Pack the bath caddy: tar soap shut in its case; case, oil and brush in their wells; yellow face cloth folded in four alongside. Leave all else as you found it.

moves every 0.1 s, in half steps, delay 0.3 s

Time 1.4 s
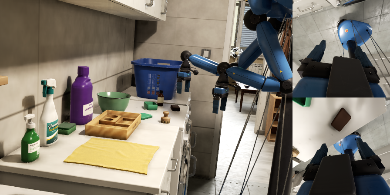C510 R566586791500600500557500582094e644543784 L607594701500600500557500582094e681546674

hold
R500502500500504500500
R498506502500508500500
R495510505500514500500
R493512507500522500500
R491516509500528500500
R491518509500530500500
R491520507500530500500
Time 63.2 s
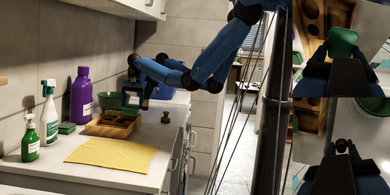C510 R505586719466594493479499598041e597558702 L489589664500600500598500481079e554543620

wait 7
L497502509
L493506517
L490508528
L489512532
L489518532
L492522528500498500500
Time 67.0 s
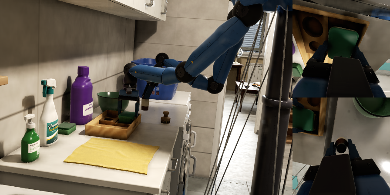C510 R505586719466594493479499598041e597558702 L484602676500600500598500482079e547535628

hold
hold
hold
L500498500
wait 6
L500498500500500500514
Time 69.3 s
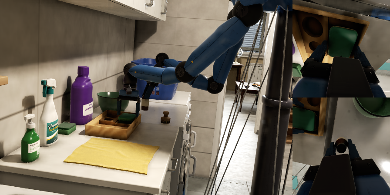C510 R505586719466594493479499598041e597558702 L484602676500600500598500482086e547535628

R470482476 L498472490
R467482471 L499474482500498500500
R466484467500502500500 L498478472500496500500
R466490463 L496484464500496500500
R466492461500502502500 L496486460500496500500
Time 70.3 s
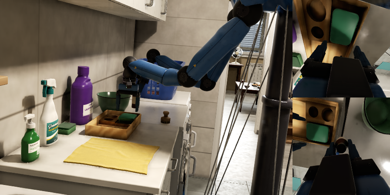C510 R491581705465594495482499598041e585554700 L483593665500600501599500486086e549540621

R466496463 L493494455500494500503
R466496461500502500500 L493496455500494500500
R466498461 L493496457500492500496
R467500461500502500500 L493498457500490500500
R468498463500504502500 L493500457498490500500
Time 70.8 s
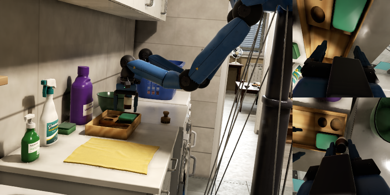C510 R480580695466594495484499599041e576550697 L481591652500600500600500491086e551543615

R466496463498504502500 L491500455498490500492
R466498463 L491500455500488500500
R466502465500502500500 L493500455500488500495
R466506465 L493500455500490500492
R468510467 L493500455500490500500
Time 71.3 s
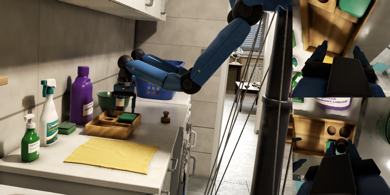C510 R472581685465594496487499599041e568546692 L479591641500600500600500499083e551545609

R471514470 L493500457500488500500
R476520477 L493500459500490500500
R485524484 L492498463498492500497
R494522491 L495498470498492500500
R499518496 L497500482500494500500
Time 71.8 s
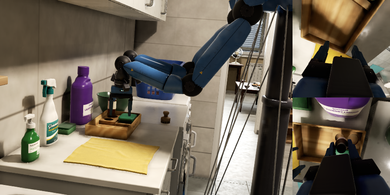C510 R461583674465594496488500599041e560539688 L476591627500600500599500511073e552547604

R502510500 L498500490
hold
hold
hold
R500498500
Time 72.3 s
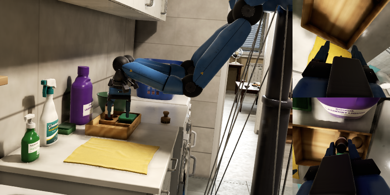C510 R459589672465594496488500599041e558538687 L475591620500600500599500517070e551547601

R498500500
R498504502
R500506502 L502500500
R502506502
R502506500
R502506500
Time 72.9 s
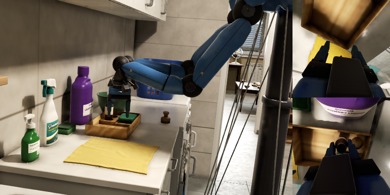C510 R459590672465594496488500599041e558538687 L475591620500600500599500517070e551547601

R500506498
R500506498
R500504500
R500506502
R500506502
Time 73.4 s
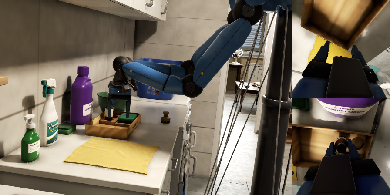C510 R459592672465594496488500599041e558538687 L475591620500600500599500517070e551547601

R502504500
R500504500
R500506500
R500504500
R502506500
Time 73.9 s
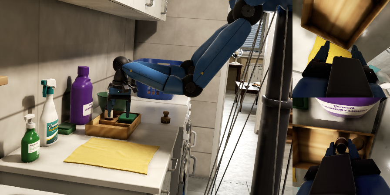C510 R459594672465594496488500599041e558538687 L475591620500600500599500517070e551547601

R502506500
R502498500
hold
hold
hold
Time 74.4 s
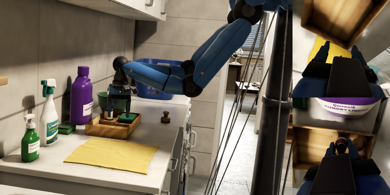C510 R459596672465594496488500599041e558538687 L475591620500600500599500517070e551547601

hold
hold
R502500500500500500519
hold
hold
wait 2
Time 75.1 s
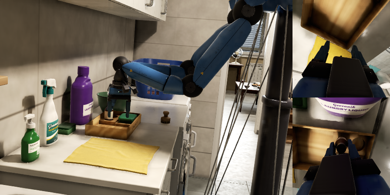C510 R459596672465594496488500599041e558538687 L475591620500600500599500517070e551547601

hold
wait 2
R514492502
R531486503
R548484507
R561480513
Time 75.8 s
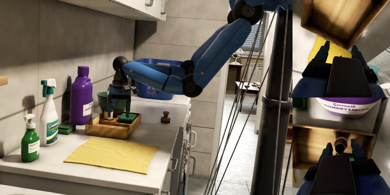C510 R459595672465594496488500599060e558538687 L475591620500600500599500517070e551547601

R570482521500504500500
R575486529500508498500
R579494536499510496500
R577500540500510498500
R575502541502510498500
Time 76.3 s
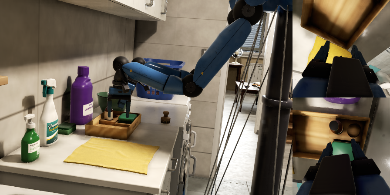C510 R475591676465594497490500600060e571548689 L475591620500600500599500517070e551547601

R575500541501512496500
R574502543499512496500
R574504545500510498500
R576502547500510498500
R578500546499512496500
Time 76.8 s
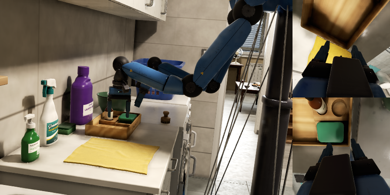C510 R496590687467594500500500600060e590556694 L475591620500600500599500517070e551547601

R578502544502512498500
R578504542502510498500
R573508541500510498500
R569514540500510498500
R562522535502508498500
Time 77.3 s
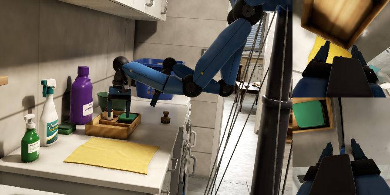C510 R517591700469595503510500599060e609560696 L475591620500600500599500517070e551547601

R555526528502506498500
R542522520
R528518514500502500500
R513510508
hold
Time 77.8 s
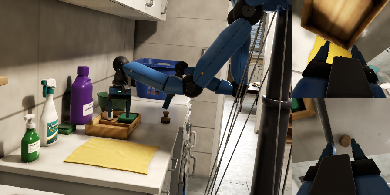C510 R535596710471595505518500598060e627559694 L475591620500600500599500517070e551547601

hold
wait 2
R498510500500500500503
R496522503500500500494
R495534505
R491542506500500500495
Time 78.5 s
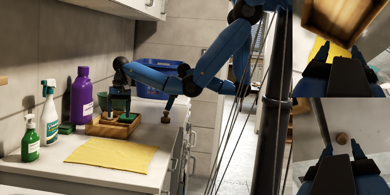C510 R537598712470595506518500598060e631559693 L475591620500600500599500517070e551547601

R491536506
R494524503
R498512500
R500504500
R502500500500500500494
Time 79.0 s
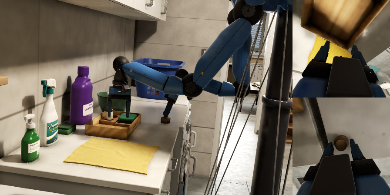C510 R535607713471595505518500598054e630559693 L475591620500600500599500517070e551547601

hold
hold
R500500500500500500504
hold
hold
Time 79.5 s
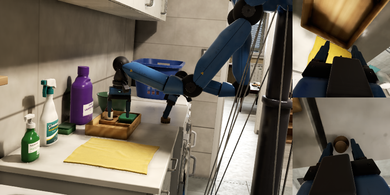C510 R535608713471595505518500598058e630559693 L475591620500600500599500517070e551547601

R500498500500500500495
hold
R500500500500500500495
hold
R500500500500500500495
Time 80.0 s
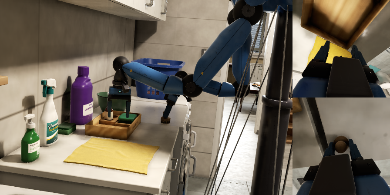C510 R535608713471595505518500598047e630559693 L475591620500600500599500517070e551547601

hold
R500498500500500500495
hold
R500500500500500500495
hold
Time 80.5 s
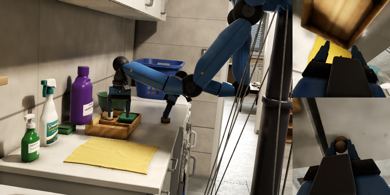C510 R535609713471595505518500598033e630559693 L475591620500600500599500517070e551547601

R500498500500500500495
R500498500500500500504
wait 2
R500488500
R500474500
R493464497
R483458495500498500500
R470456491500496500500
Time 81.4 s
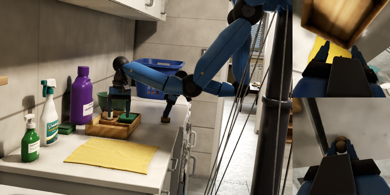C510 R535607713471595505518500598032e630559693 L475591620500600500599500517070e551547601

R460458488500494500500
R449462486500492500500
R445466482500492502500
R442470481500492502500
R442476481500494500500
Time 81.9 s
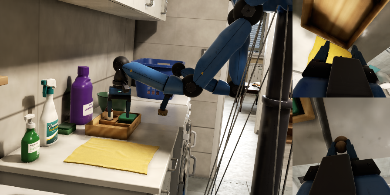C510 R529596711471595505515500599032e622560695 L475591620500600500599500517070e551547601

R440484479500492500500
R438490479498492500500
R436494480498492500500
R434496480500492500500
R434498478500492502500
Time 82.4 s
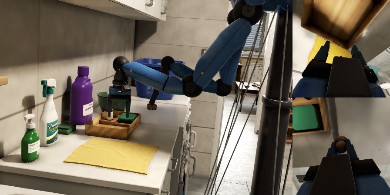C510 R512589705470595503508499600032e605559697 L475591620500600500599500517070e551547601

R435498476500492502500
R435498476500492500500
R437498475500490500500
R440498477500490502500
R440498477500492502500
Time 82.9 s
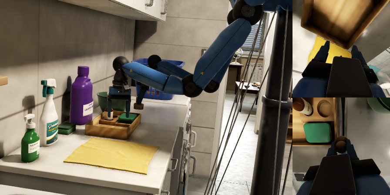C510 R494589699470595500500500600032e588555697 L475591620500600500599500517070e551547601

R440498477500492500500
R440500479500492500500
R443506483500494502500
R447514484500494502500
R455522487
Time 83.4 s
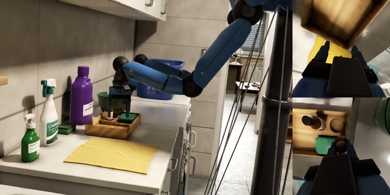C510 R477589692470595498492500600032e572548695 L475591620500600500599500517070e551547601

R464526489
R479528495
R494524499
R502514500
hold
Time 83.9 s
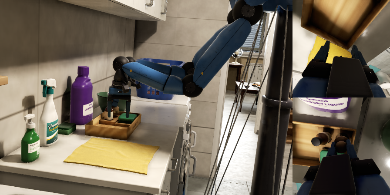C510 R463594688470595497488499599032e560540693 L475591620500600500599500517070e551547601

hold
R500498500
hold
R500500502
R501502504
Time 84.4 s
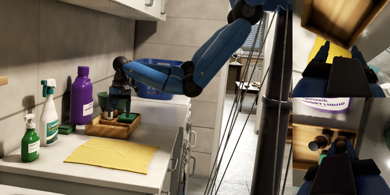C510 R462597687470595497488499599032e559540693 L475591620500600500599500517070e551547601

R501504504
R503504504
R502504502
R500504500
R500504500
R500506500
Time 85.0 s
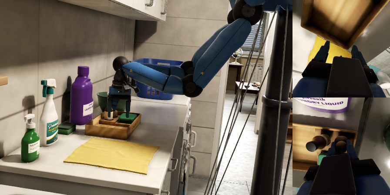C510 R462598688470595497488499599032e559540694 L475591620500600500599500517070e551547601

R500508502
R500506500
R502506500
R502506500
R502506500
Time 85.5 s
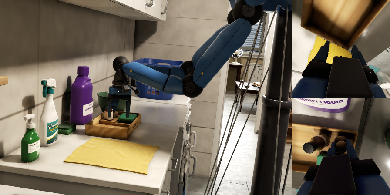C510 R462600688470595497488499599032e559540694 L475591620500600500599500517070e551547601

R500504500
R500506500
R500506500
R502506500
R502506500
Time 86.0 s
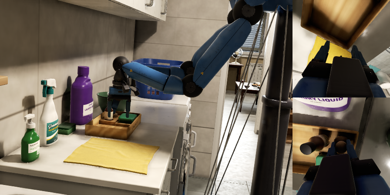C510 R462602688470595497488499599032e559540694 L475591620500600500599500517070e551547601

R500506500
R500506500
hold
R500500500
hold
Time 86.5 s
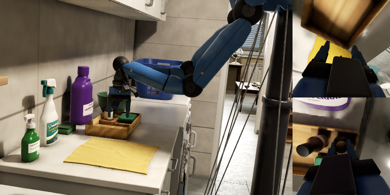C510 R462604688470595497488499599032e559539694 L475591620500600500599500517070e551547601

hold
hold
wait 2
R502500500500500500514
R502500500500500500512
hold
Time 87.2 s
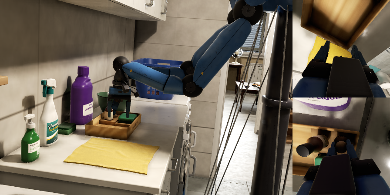C510 R462604688470595497488499599032e559539694 L475591620500600500599500517070e551547601

hold
hold
hold
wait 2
R504484501 L500500502500502500503
R510470500 L501500504500504500497
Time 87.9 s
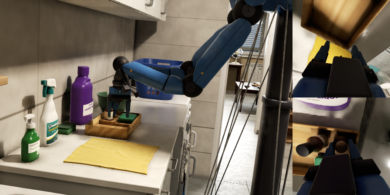C510 R462604688470595497488499599044e559539694 L475591620500600500599500517070e551547601

R521460503 L501498506500504500500
R531456505500498498500 L501498506500506500493
R542458508499486494500 L501498508500508500500
R550464506500474490500 L499500508500508500500
R554476508502470489500 L497502509500508500497
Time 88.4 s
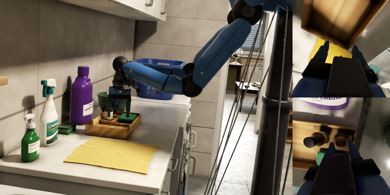C510 R465597689470595497488499599044e562542694 L475591621500600500599500514073e551547602

R554486510502470489500 L500502510500508500495
R548492509502470489500 L500500510500508500500
R538494508505468491500 L499500508500508500500
R528498510505468493500 L499500508500508500500
R520500509505470495500 L500500510500508500495
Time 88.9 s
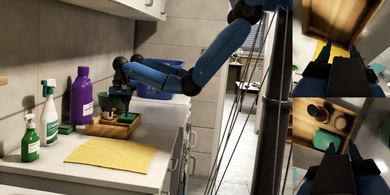C510 R479590691479597492464500593044e569547696 L475591623500600500600500506060e551546603

R515502508505470495500 L500500510500508502500
R516504510505468495500 L499500508500508502500
R516504510505468495500 L501500506500508500500
R515504508505468495500 L501500508500508500496
R515502508505470495500 L500502510500508500500
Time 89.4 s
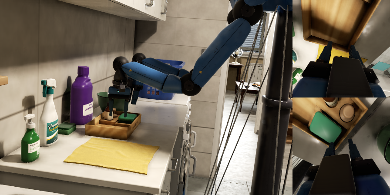C510 R486590694487599492437498578044e572548697 L475592626500600500600500498055e550546604

R515502508505470495500 L500500510500508500500
R515504508505468495500 L499500508500508500500
R515504508505468495500 L501500508500508500495
R515504508505470495500 L502500510500508500500
R516502510506470497500 L502500510500508500500
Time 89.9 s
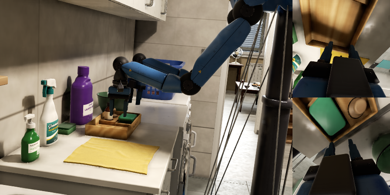C510 R490591696493600494417498555044e572548697 L474592628500600500600500490051e550545605

R516502510506470497500 L501502508502508500500
R513502508503474495500 L501500508502508500500
R509502507504480497500 L499500506
R507502505504486497500 L499500504500502500503
L500500502500502500500
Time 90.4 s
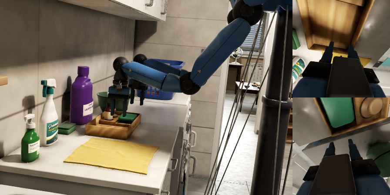C510 R494592699498600498404499528044e573549698 L475592631500600501598500482046e550545606

R500498500500498500500
hold
L500500500500500500503
L500500500500500500495
hold
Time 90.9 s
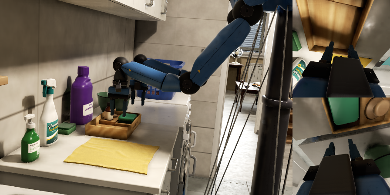C510 R495592700500600499402500519044e573549697 L474592632500600501598500480049e549545606

hold
L500500500500500500505 B500502500
B500507500
B499514500
B498522500
B498530501
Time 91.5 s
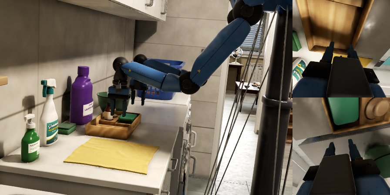C510 R495592700500600499402500520044e573549697 L474592632500600500598500480044e549545606

L501498492 B498536501
B497541500
B497547500
B497551501
B496554501
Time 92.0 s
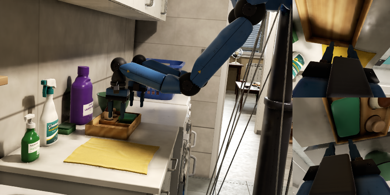C510 R494592686500600499402500519044e572549684 L473592618500600500598500480044e548545592

B496557501
B496559501
B496559501
B496558500
B496556500
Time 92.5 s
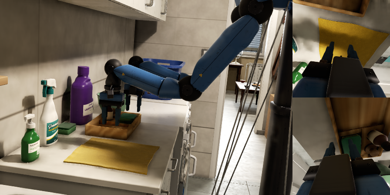C510 R490592657500600499402500519044e568549655 L469592589500600500598500481044e544545563

B496554501
B497551501
B497547501
B497542500
B497536500
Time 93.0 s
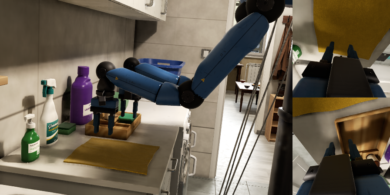C510 R486592624500600499402500519044e565549623 L466592556500600501598500481044e541545531

B498529501
B499522501
B499515500
B499508500
hold
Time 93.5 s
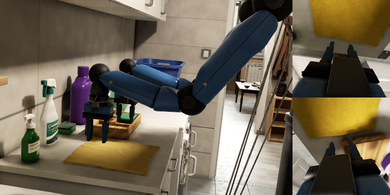C510 R484592601500600500402500519044e562549600 L463592533500600501598500481044e539545509

hold
hold
hold
hold
R498500498 L500500498
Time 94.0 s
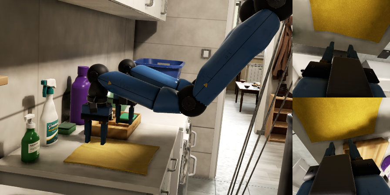C510 R483592598500600499402500519044e561549596 L463592529500600501598500481044e538545504

R490502502 L494502501
R481504505 L485504506
R467506509 L476506512
R453508511 L470508517
R445510513 L463510520
